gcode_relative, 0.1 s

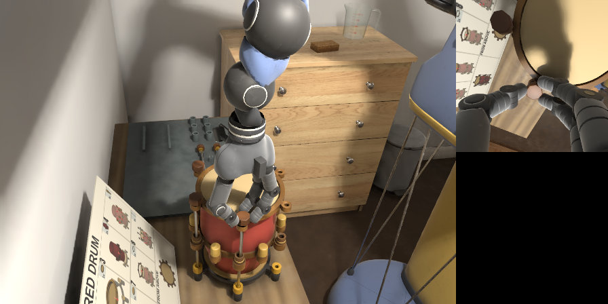R 743 180 273, 0 0 -100, -93 -37 0, 16, tips 0 -19 176, 15 18 177, -15 21 177. Base. Camera 889 672 782, -19 -79 -58, -98 21 3

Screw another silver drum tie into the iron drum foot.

G91 G1 X-0.1 Y-0.5 Z-0.1 A0.1 B-0.1 C-10.2 S1.6
